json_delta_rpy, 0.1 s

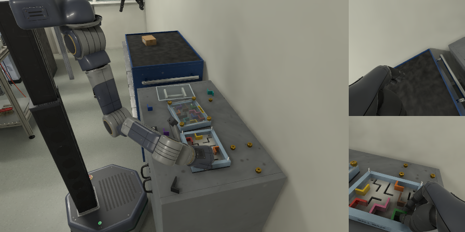R 344 -521 33, 20 43 -88, 94 -33 5, 0, tips 15 39 125, 16 56 126, 6 45 64, -10 42 57, -22 41 52. L 398 310 383, 0 0 -100, -100 0 0, 96, tips 15 12 123, 21 -106 124, 4 -106 125, -13 -107 122, -28 -104 102. Base. Camera 17 -979 643, 36 72 -60, 90 -44 0

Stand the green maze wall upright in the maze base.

{"right": {"position": {"x": 0.0, "y": 0.2, "z": -0.3}, "rotation": {"roll": 0.0, "pitch": 0.0, "yaw": -0.2}, "grip": 0.01, "thumb": {"thumb_x": -0.1, "thumb_y": -1.4, "thumb_z": 0.1}, "index": {"index_x": -0.6, "index_y": 1.9, "index_z": 0.2}}}
